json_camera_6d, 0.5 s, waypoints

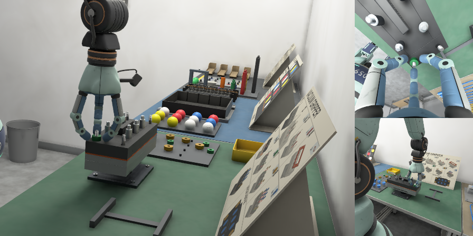R -174 32 937, -11 96 24, 15 26 -95, 30, tips 0 -23 146, 20 11 146, -20 12 146. Base. Camera 401, 10 -96 -24
{"arm": {"position": [-0.174, 0.032, 0.937], "rotation": [0.982, 0.069, 0.174, 0.151, 0.256, -0.955], "gripper": 0.030, "thumb": [0.000, -0.023, 0.146], "index": [0.020, 0.011, 0.146], "middle": [-0.020, 0.012, 0.146]}, "base": [0.000, 0.000, 0.000]}

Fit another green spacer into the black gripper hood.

{"arm": {"position": [-0.166, 0.007, 0.936], "rotation": [0.983, 0.072, 0.167, 0.143, 0.262, -0.954], "gripper": 0.031, "thumb": [0.000, -0.022, 0.146], "index": [0.020, 0.012, 0.146], "middle": [-0.020, 0.012, 0.146]}, "base": [0.000, 0.000, 0.000]}
